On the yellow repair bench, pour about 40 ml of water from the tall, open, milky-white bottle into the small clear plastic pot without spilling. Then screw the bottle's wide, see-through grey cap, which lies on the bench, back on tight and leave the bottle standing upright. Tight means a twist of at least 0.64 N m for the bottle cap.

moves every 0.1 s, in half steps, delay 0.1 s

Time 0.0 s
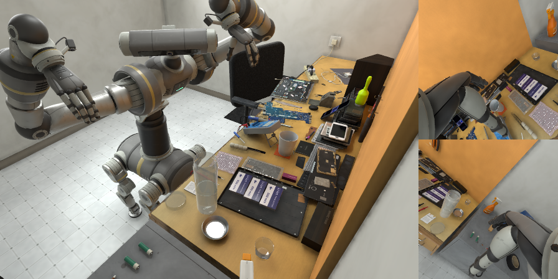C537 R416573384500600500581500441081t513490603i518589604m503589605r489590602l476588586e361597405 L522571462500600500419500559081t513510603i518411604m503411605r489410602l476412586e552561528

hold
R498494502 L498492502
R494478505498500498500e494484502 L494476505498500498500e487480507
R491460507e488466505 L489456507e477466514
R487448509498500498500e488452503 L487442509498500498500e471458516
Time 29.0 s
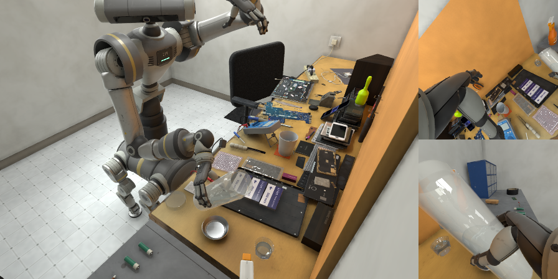C537 R499649378559564451441493419066t516501604i516581605m503577606r489578602l476579590e416653445 L522547462500600500419500559081t512531589i518390590m503389591r489389588l474395569e539546533

R487496517496478474500e437512515
R485496515496478474500
R485496517496476474500
R485498517494476473500
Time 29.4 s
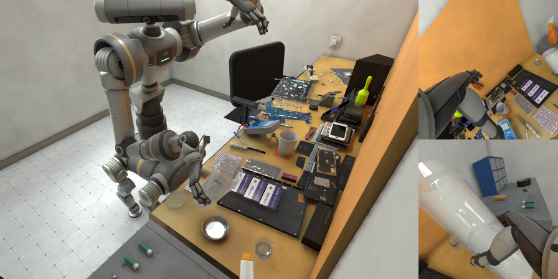C537 R497648382578549461455501411066t516501604i516581605m503577606r489578602l476580590e402654448 L522547462500600500419500559081t512531589i518390590m503389591r489389588l474395569e539546533

R485500517492478475500
R484500519490478475500
R484500519488478475500
R484504519488478475500
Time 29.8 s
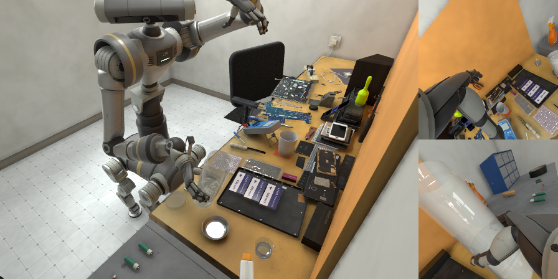C537 R494648387592530473472502404066t516501604i516581605m502577606r489578602l476580590e389654451 L522547462500600500419500559081t512531589i518390590m503389591r489389588l474395569e539546533

R485510517490480477500
R487516515489482481500
R489520511491486485500
R493524511495490490500
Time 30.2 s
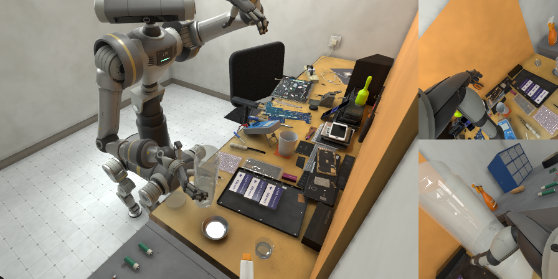C537 R492650390598514485486497401066t516501604i516581605m502577606r489578602l476580590e384654459 L522547462500600500419500559081t512531589i518390590m503389591r489389588l474395569e539546533

R495526508496494494500
R498526504498496496500
R498524502e509504519
R500520502500500500500e507502513
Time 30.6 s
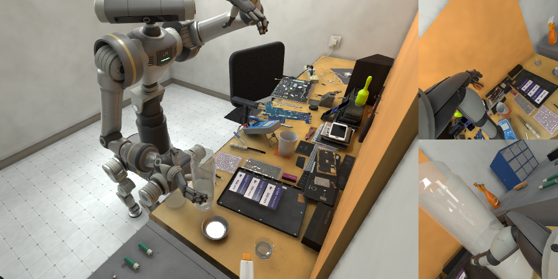C537 R491656392599509490490496401066t516501604i516581605m502577606r489578602l476580590e386656465 L522547462500600500419500559081t512531589i518390590m503389591r489389588l474395569e539546533

R500514502e505502508
R500508500e504502504
Re502502502
R500504498e502500500
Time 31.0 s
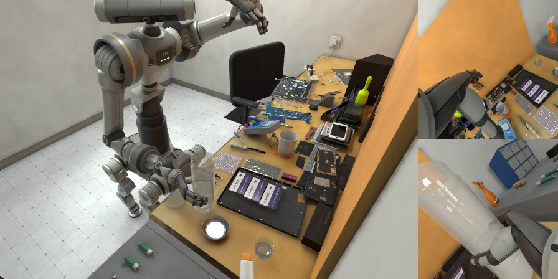C537 R491658392599508489490496401066t516501604i516581605m503577606r489578602l476580590e387656466 L522547462500600500419500559081t512531589i518390590m503389591r489389588l474395569e539546533

hold
hold
hold
hold
